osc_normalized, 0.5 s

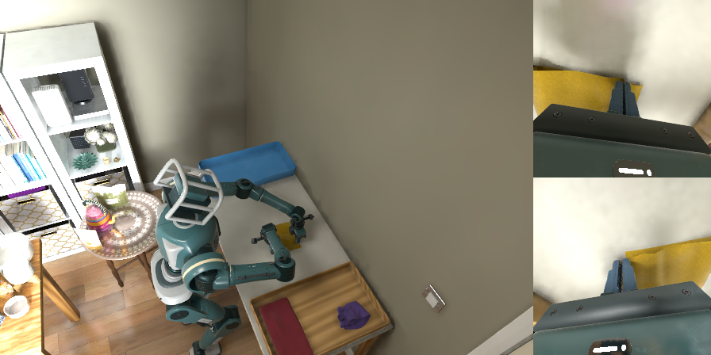R 436 -17 778, 18 -1 -98, 3 100 0, 5. L 581 0 782, 5 -12 -99, -4 -99 12, 2. Base. Camera -37 -936 2451, 27 62 -73, 93 -36 4

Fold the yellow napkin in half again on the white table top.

[0.001, 0.000, -0.006, 0.000, 0.000, 0.000, 0.89, 0.000, -0.023, 0.073, 0.000, 0.000, 0.000, 1.00, 0.000, 0.000, 0.000]
